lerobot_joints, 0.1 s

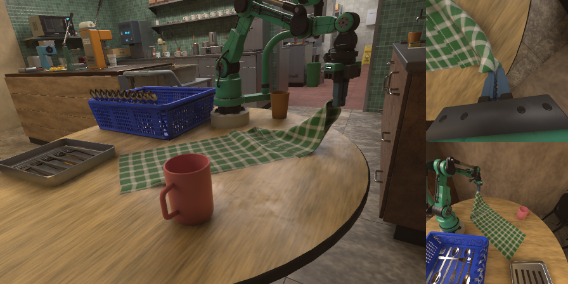R joints -30 30 112 0 90 26, 335 191 122, 0 0 -100, -7 100 0, 3. Camera 868 -243 278, -91 18 -36, 22 97 -8
{"j1.pos": -29.8, "j2.pos": 30.1, "j3.pos": 112.4, "j4.pos": -0.2, "j5.pos": 90.0, "j6.pos": 25.8, "grip.pos": 3}

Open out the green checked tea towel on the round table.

{"j1.pos": -33.1, "j2.pos": 37.1, "j3.pos": 118.0, "j4.pos": 0.0, "j5.pos": 89.9, "j6.pos": 29.2, "grip.pos": 0}
